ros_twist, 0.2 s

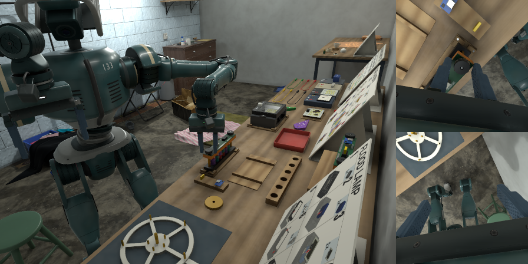R 379 -161 1083, 0 0 -100, 0 -100 0, 110. L 360 264 894, 0 0 -100, -72 -70 0, 34. Base. Camera 969 -195 1328, -74 51 -44, 59 80 -6

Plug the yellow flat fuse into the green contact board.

right_twist: {linear: {x: 0.000, y: 0.000, z: 0.000}, angular: {x: 0.00, y: 0.00, z: 0.00}}
right_gripper: {position: 0.110}
left_twist: {linear: {x: 0.000, y: -0.003, z: 0.037}, angular: {x: 0.00, y: -0.01, z: 0.65}}
left_gripper: {position: 0.034}
cmd_vel: {linear: {x: 0.000, y: 0.000}, angular: {z: 0.00}}
